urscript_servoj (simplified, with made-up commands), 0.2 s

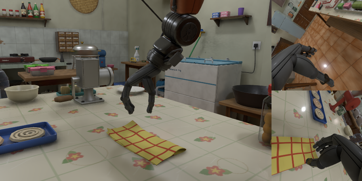R joints 71 20 -17 122 -72 -26 36, 127 -586 72, -5 6 -100, 70 -71 -8, 33, tips 13 17 105, 18 62 106, 3 62 105, -10 63 102. L joints -43 51 -35 81 -11 26 28, 614 -6 243, 0 0 -100, -100 0 0, 81, tips 13 10 103, 18 -89 104, 3 -89 105, -11 -90 102. Torso joints 107. Camera 437 -160 232, -56 -80 -21, -82 57 1
right: servoj([1.2470, 0.3557, -0.2965, 2.1375, -1.2497, -0.4536, 0.6325])
right: rq_move(151)
right: set_thumb([0.013, 0.017, 0.105])
right: set_index([0.018, 0.062, 0.106])
right: set_middle([0.003, 0.062, 0.105])
right: set_ring([-0.010, 0.063, 0.102])
left: servoj([-0.7537, 0.8850, -0.6051, 1.4055, -0.1872, 0.4580, 0.4886])
left: rq_move(0)
left: set_thumb([0.013, 0.010, 0.103])
left: set_index([0.018, -0.089, 0.104])
left: set_middle([0.003, -0.089, 0.105])
left: set_ring([-0.011, -0.090, 0.102])
set_torso([0.107])

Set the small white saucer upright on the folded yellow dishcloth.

right: servoj([1.2498, 0.3559, -0.2951, 2.1354, -1.2593, -0.4559, 0.6369])
